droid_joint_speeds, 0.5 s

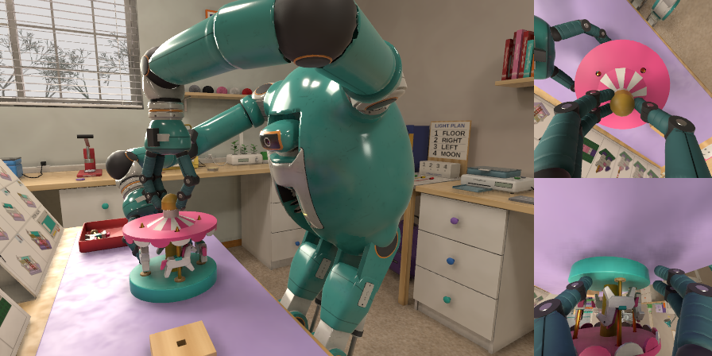R joints 73 31 -57 77 102 -67 -160, 457 65 45, -28 64 -71, -90 -44 -3, 86, tips 0 -52 146, 12 51 146, -12 51 147. L joints 98 60 -73 110 -87 87 -160, 451 141 167, 0 0 -100, -63 78 0, 25, tips 0 22 145, 12 -20 146, -12 -20 146. Torso joints 444. Base. Camera 537 723 298, -43 -89 -16, -90 44 0

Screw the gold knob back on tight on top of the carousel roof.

[0.00, 0.00, 0.00, 0.00, 0.00, 0.00, 0.00, 0.31, 0.000, 0.000, 0.000, 0.000, 0.000, 0.000, 0.000, 0.000, 0.000, 0.02, 0.00, -0.03, 0.00, 0.01, -0.01, 1.42, 0.72, 0.000, 0.039, 0.011, 0.000, -0.030, 0.007, 0.000, -0.031, 0.005, 0.000, 0.000, 0.000, 0.000]
